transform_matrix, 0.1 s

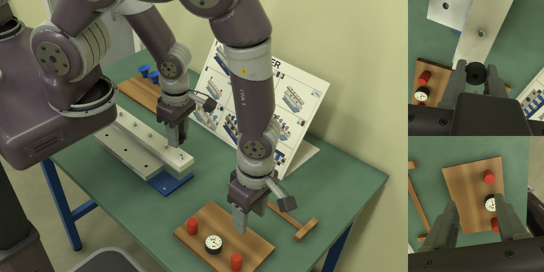R 210 -495 173, 0 0 -100, -100 0 0, 50. L 276 -206 175, 0 1 -100, 98 18 0, 28. Base. Camera -219 -786 838, 54 53 -65, 70 -71 0
right matrix: 0.004 -1.000 0.001 0.210 -1.000 -0.004 0.001 -0.495 -0.001 -0.001 -1.000 0.173; gripper: 0.050
left matrix: -0.181 0.984 0.000 0.276 0.983 0.181 0.009 -0.206 0.009 0.001 -1.000 0.175; gripper: 0.028
base: 0.000 0.000 0.000

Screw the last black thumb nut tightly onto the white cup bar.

left matrix: -0.180 0.984 -0.001 0.270 0.984 0.180 0.002 -0.223 0.002 -0.001 -1.000 0.175; gripper: 0.021
